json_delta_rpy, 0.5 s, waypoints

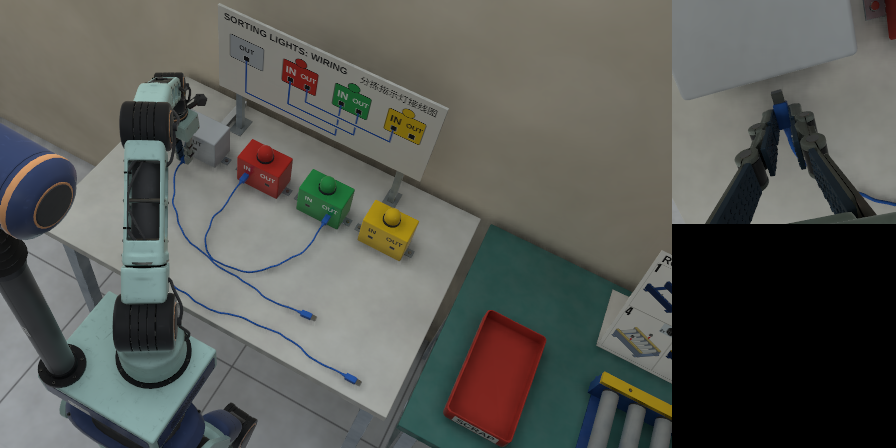R 573 307 65, 11 0 -99, -1 -100 0, 14. Base. Camera -347 -420 1468, 55 16 -82, 45 -88 13

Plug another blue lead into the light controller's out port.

{"arm": {"position": {"x": 8.4, "y": -1.2, "z": 0.0}, "rotation": {"roll": 0.0, "pitch": -0.1, "yaw": 0.0}, "grip": 0.00}, "base": {"forward": 0.2, "left": 0.0, "turn_left": 0.0}}
